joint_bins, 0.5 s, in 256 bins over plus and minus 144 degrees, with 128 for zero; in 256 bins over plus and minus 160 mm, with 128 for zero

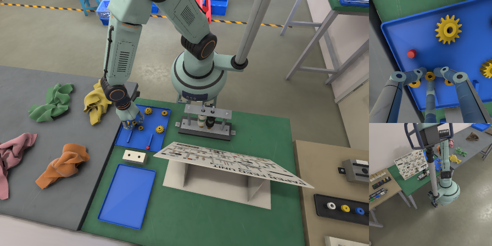R joints 39 19 122 14 30 -98, 290 -252 780, 0 0 -100, 67 74 0, 17, tips 0 -17 146, 14 8 146, -14 8 146. Torso joints 155. Base. Camera 626 71 1484, -47 -11 -88, -18 98 -3

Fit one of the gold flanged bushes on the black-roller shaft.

125 121 130 126 132 132 3 128 128 128 128 128 128 128 128 128 128 128 128 128
